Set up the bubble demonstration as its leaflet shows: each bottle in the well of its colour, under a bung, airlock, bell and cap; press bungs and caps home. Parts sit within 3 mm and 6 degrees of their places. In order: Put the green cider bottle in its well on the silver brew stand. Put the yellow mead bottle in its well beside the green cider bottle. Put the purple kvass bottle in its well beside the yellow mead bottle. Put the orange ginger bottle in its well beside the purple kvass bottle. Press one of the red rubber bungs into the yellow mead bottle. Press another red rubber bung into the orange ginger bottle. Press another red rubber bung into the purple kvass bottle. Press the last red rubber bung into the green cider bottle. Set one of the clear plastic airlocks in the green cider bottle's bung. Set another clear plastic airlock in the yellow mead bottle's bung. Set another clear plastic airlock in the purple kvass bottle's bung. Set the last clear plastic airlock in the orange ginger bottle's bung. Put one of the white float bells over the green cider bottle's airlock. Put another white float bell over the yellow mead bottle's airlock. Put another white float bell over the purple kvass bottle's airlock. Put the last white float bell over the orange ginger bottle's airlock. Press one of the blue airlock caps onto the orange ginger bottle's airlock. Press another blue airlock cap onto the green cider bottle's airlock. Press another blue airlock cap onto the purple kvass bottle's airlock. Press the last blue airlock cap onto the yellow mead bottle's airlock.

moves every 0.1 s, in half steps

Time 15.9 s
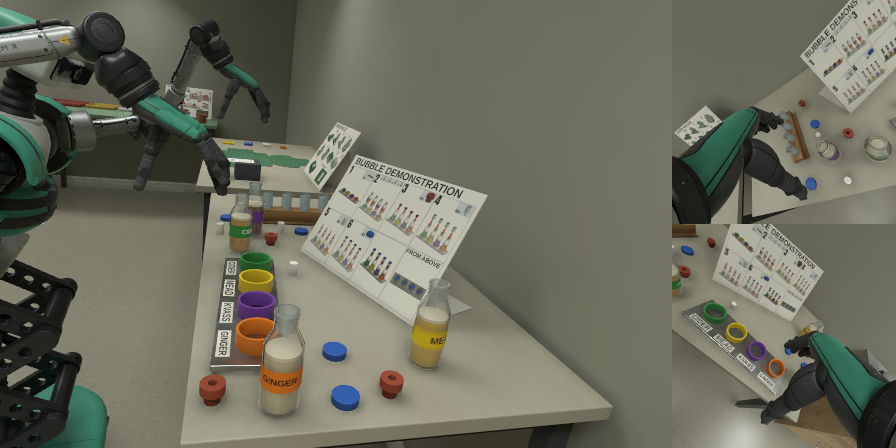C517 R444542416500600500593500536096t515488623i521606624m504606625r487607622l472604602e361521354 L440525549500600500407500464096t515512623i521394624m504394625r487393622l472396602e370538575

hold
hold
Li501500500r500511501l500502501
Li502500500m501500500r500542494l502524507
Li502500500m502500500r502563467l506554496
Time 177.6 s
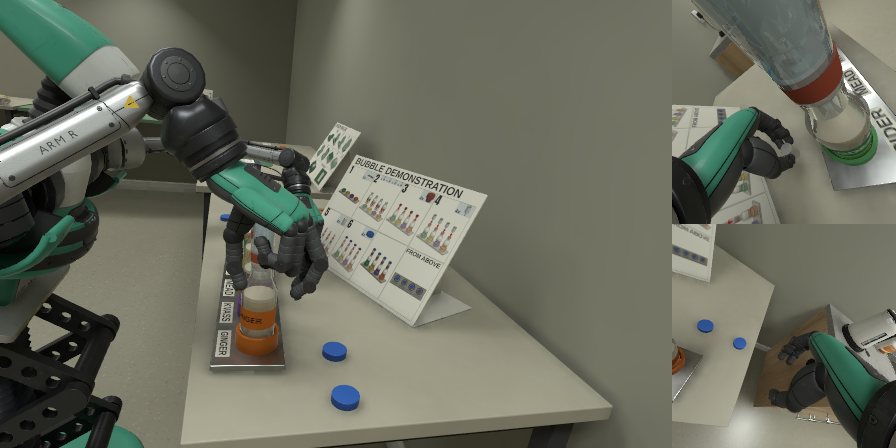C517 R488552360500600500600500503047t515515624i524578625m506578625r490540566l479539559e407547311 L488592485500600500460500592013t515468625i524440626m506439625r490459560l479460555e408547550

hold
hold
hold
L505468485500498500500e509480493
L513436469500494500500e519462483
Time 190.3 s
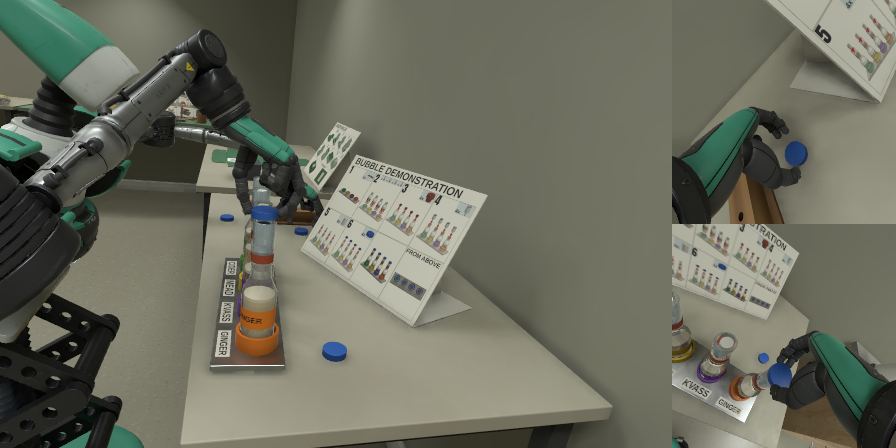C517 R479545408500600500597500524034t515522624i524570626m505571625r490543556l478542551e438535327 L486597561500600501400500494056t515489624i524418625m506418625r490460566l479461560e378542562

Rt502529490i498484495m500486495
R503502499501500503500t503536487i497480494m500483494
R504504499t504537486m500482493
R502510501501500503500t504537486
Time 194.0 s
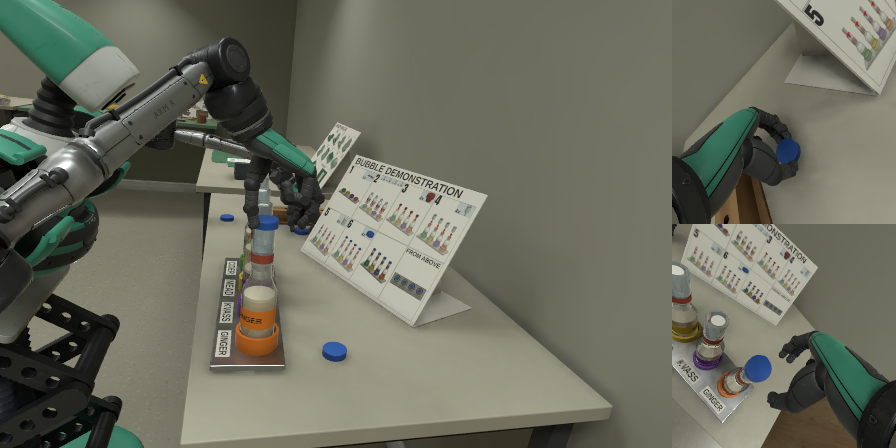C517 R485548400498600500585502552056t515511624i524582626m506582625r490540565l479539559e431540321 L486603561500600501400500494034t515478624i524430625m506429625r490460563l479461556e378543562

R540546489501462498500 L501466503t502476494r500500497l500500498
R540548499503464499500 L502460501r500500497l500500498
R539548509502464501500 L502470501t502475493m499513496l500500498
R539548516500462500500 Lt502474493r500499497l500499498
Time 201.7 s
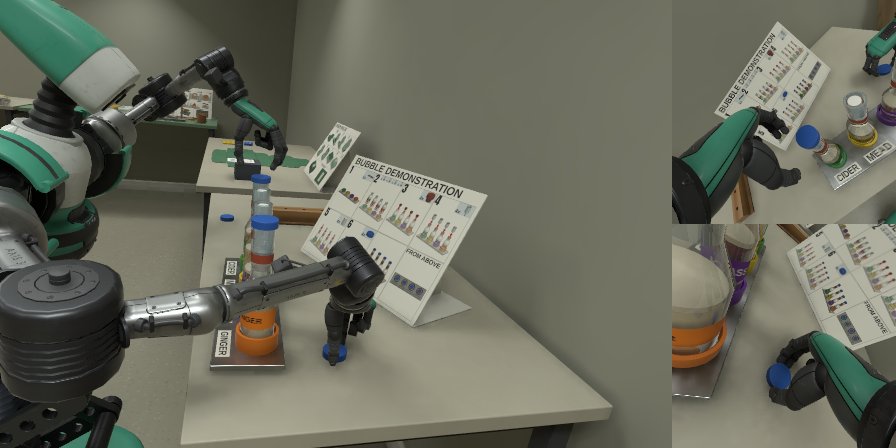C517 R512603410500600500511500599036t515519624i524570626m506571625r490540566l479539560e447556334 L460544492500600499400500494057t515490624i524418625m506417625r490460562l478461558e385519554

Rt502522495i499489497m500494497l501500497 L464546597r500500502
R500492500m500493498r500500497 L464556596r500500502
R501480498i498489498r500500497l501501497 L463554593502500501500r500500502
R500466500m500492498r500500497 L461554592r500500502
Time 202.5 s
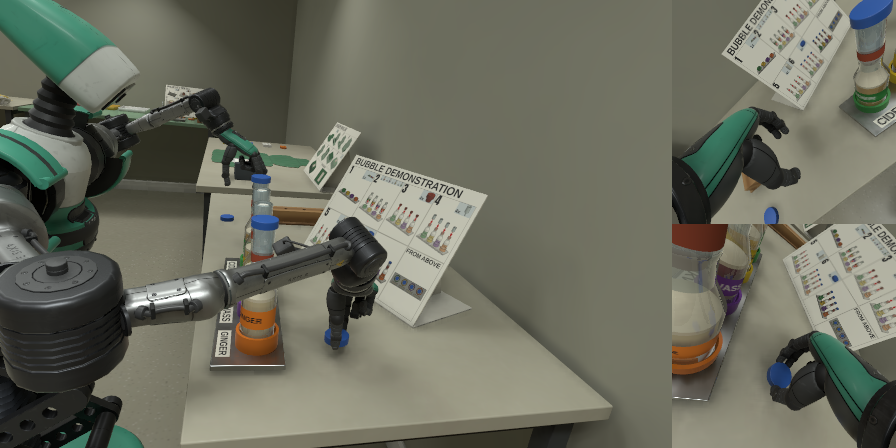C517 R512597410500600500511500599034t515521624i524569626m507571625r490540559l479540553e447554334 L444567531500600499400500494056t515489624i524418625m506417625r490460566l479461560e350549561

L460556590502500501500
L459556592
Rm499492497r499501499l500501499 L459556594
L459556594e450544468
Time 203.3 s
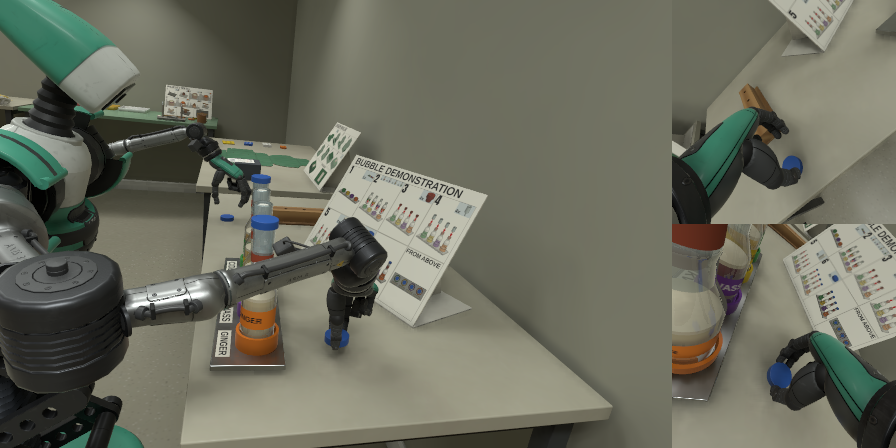C517 R512597410500600500511500599034t515521624i524569626m506570625r490543556l478541551e447554334 L430590566500600499400500494056t515489624i524418625m506417625r490460566l479461560e327567550

L479558548
L489536526
L496514511
hold
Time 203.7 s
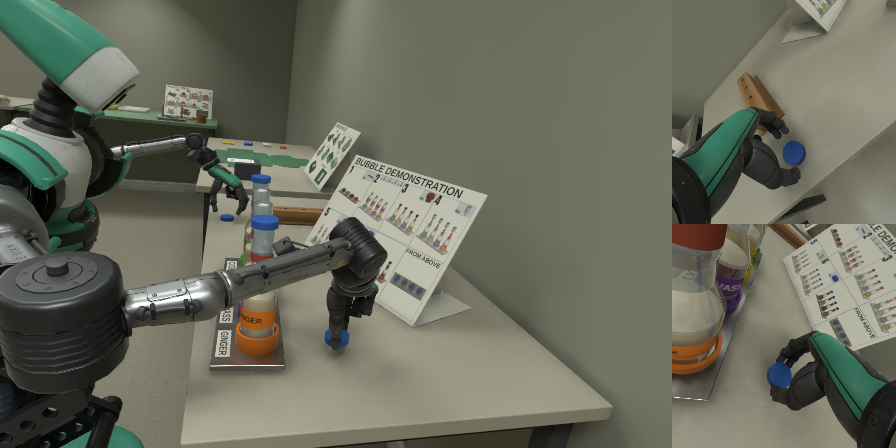C517 R512597410500600500511500599034t515521624i524569626m506570625r490543556l478541551e447554334 L427598573500600500400500494056t515489624i524418625m506417625r490460566l479461560e325569548

hold
hold
R497466501
R494430504500502500500
R487404508500506500500t503522495i498487497
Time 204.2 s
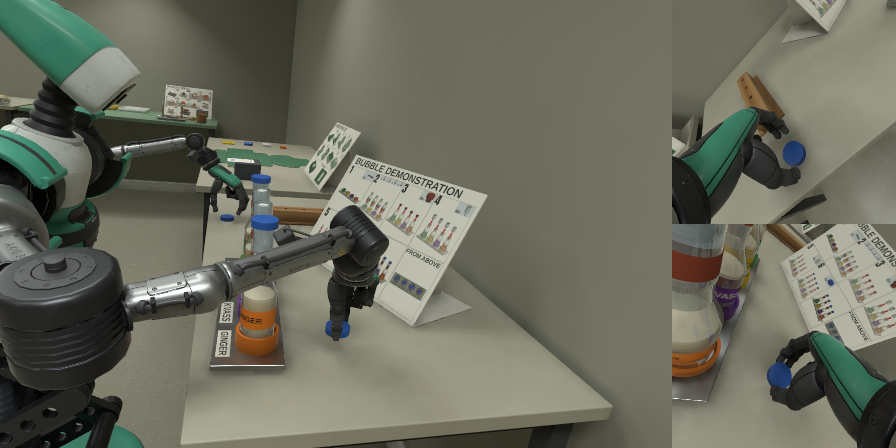C517 R511590410500600500512500599034t515521624i524569626m506570625r490543556l478541551e447553334 L427598573500600500400500494056t515489624i524418625m506417625r490460566l479461560e325569548

R477402511500508500500
R467402516500512500500e494464494
R459404521500516500500t503523494m500491497
R450408527500520500500t503524494i498486496
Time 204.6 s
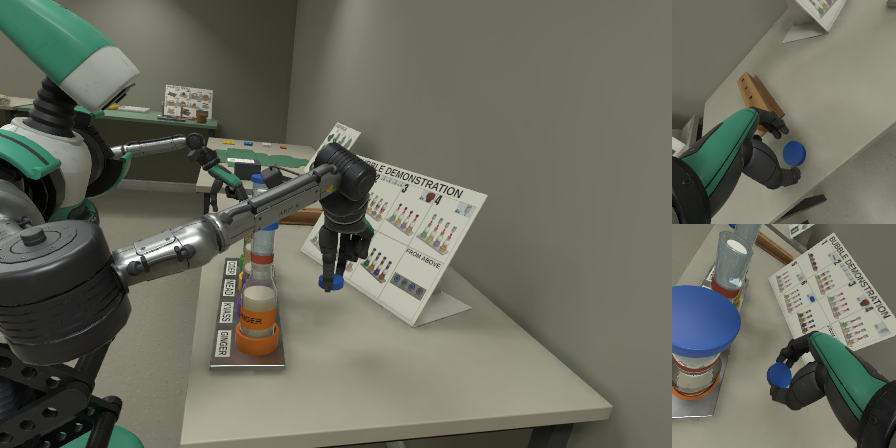C517 R505570414500600500520500598034t515521624i524569626m506570625r490543556l478541551e446546333 L427598573500600500400500494056t515489624i524418625m506417625r490460566l479461560e325568548

R444416533500522500500t503526493i497485496m500490497
R436422539499524502500
R430424541499524502500
R429424541500526500500
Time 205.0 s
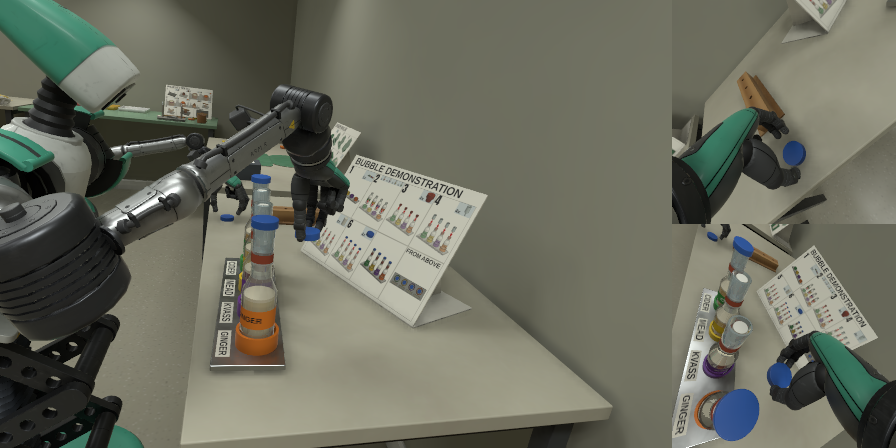C517 R493554421500600500536500593034t515521624i523569626m506570625r490543556l478541551e445540333 L427598573500600500400500494056t515489624i524418625m506417625r490460566l479461560e325568548

R430426541500528500500e502456511
R429436541500530500500
R427452540501530503500
R443490531501522503500
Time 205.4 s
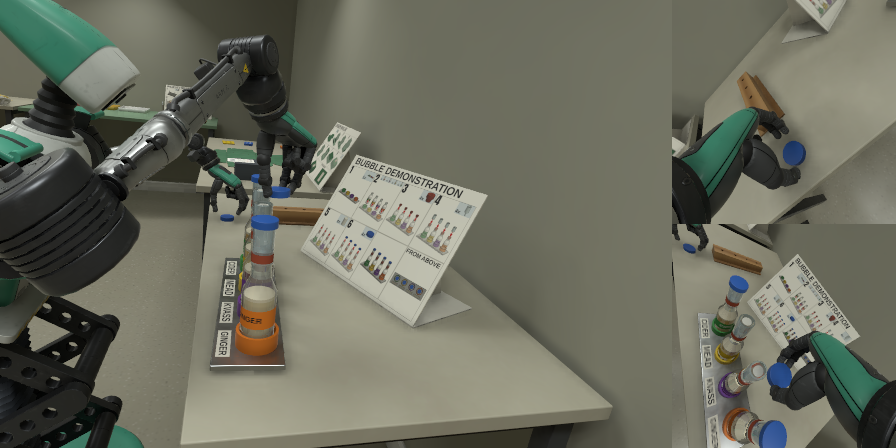C517 R478541430500600500554500584034t515521624i523569626m506570625r490543556l478541551e446532336 L427598573500600500400500494056t515489624i524418625m506417625r490460566l479461560e325569548

R468524518500512500500
R487532506500506500500
R495516502
hold
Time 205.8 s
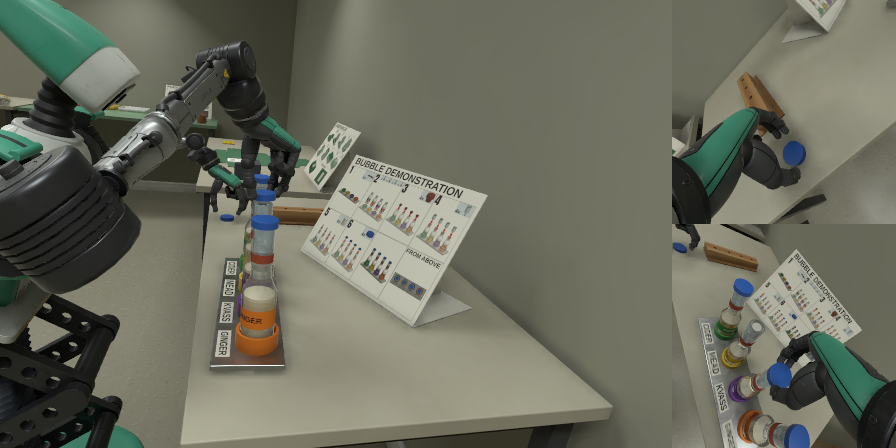C517 R474545432500600500560500580034t515521624i523569626m506570625r490543556l478541551e446532336 L427598573500600500400500494056t515489624i524418625m506417625r490460566l479461560e325569548

hold
hold
hold
R503504499501500503500t502531491i498482495m500488496
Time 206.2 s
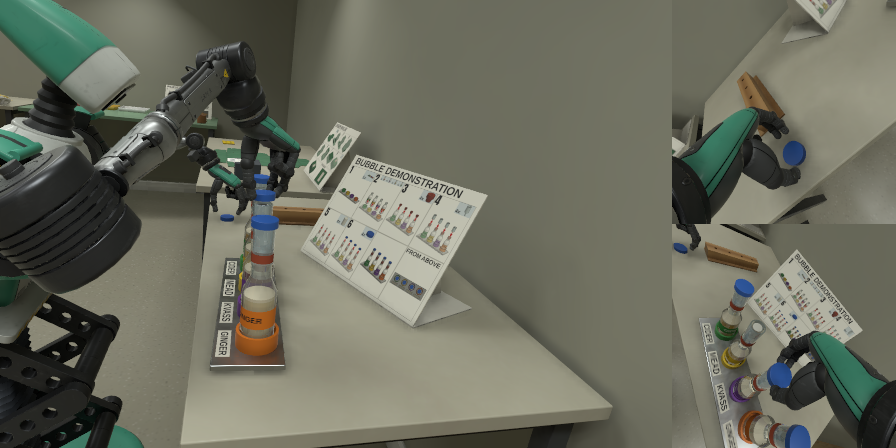C517 R474545433500600500559500580034t515521624i523569626m506570625r490543556l478541551e446532336 L427598573500600500400500494056t515489624i524418625m506417625r490460566l479461560e325569548

R504508499501500504500t503538486i498479493m500484494
R504510499i498478493
R502512501t505538486m500483494
R501516498
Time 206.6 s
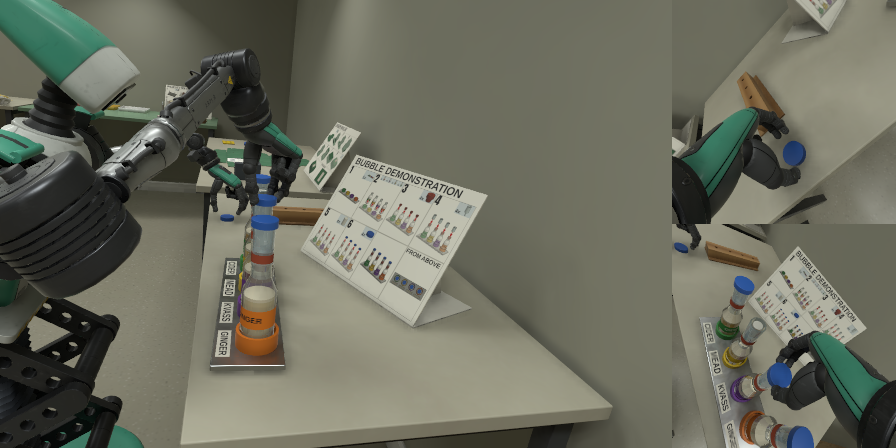C517 R474547433498600500559501580033t513522624i525569626m507570625r490543556l478541551e446533336 L427598573500600500400500494056t515489624i524418625m506417625r490460566l479461560e325569548

R499518497
R501524498
R500528500
hold
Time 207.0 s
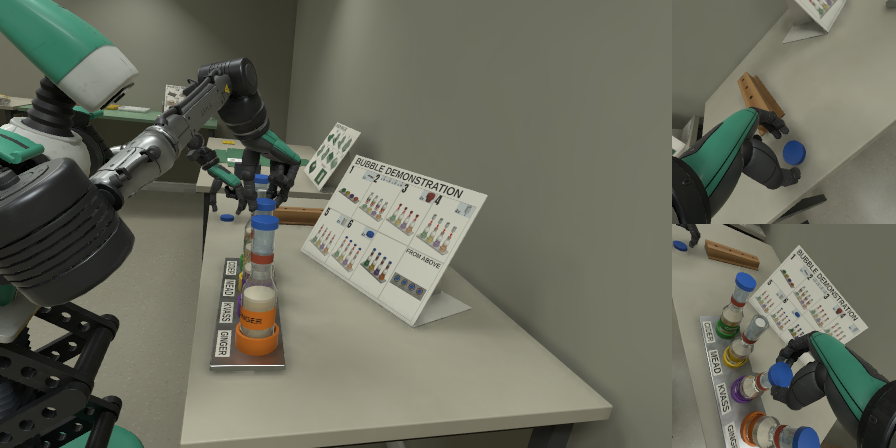C517 R474550433499600501559500580032t514522624i525568625m507570624r490543556l478541551e446535335 L427598573500600500400500494056t515489624i524418625m506417625r490460566l479461560e325569548

R503522499t505539485i496480493
hold
hold
R503508499
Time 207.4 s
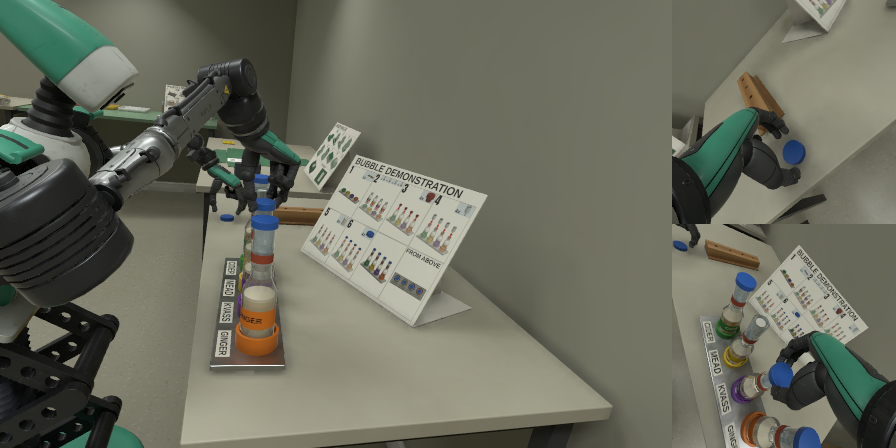C517 R474550433499600501559500580032t514522624i524568625m507570624r490543556l478541551e446535335 L427598573500600500400500494056t515489624i524418625m506417625r490460566l479461560e325569548

R503496499
R503494499
R501492498
hold
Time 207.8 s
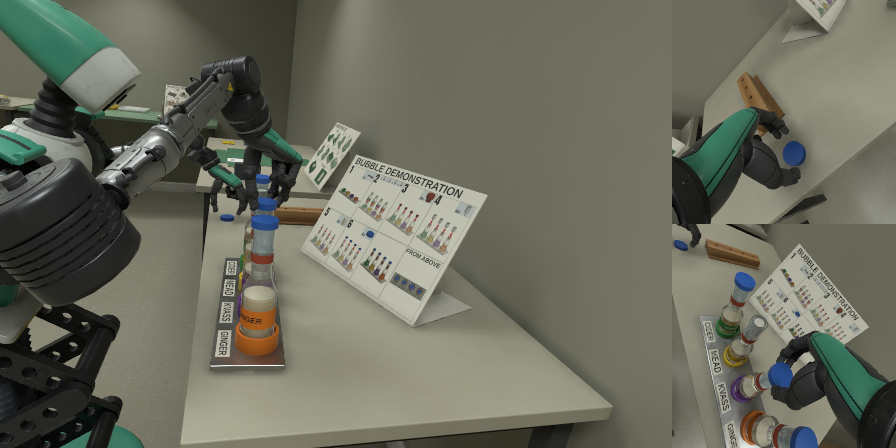C517 R475549432498600500559501580032t514522624i524568625m507570625r490543556l478541551e446535335 L427598573500600500400500494056t515489624i524418625m506417625r490460566l479461560e325569548

R498494499 L498498499
hold
hold
R500502500t505537486i497481494m499484494 L499518502t500497500i500503500m500503500
R500506500t503527492i498486496m499488496 L501534504t500495500i500505500m500505500
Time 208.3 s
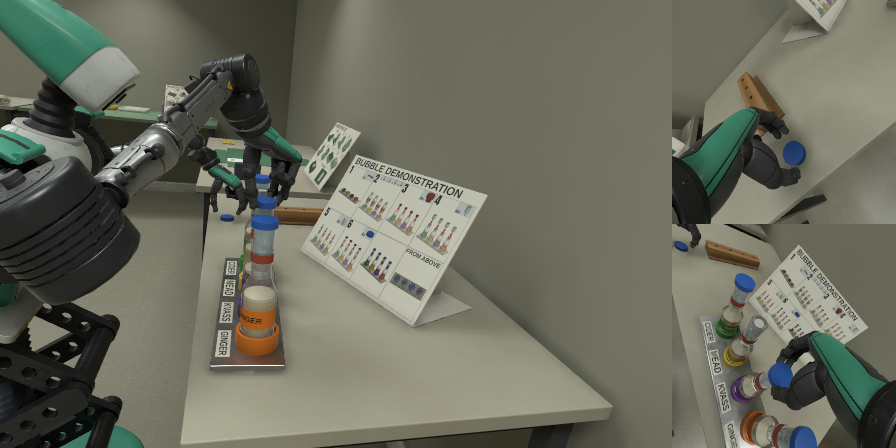C517 R474549432498600500559501580032t514522624i524568625m507570625r490543556l478541551e446534335 L427598573500600500400500494056t515489624i524418625m506418625r490460566l479461560e325569548

R500508500t501509498i499495499m500496499 L501532504t500495500i500505500
Rt500499500i500501500m501500500 Lt500496500i500505500m500505500
Rt500499500m501501500 L501502498t500496500i500504500m500505500
Rt500499500i500502500m500502500 Lt500496500i500504500m500505500
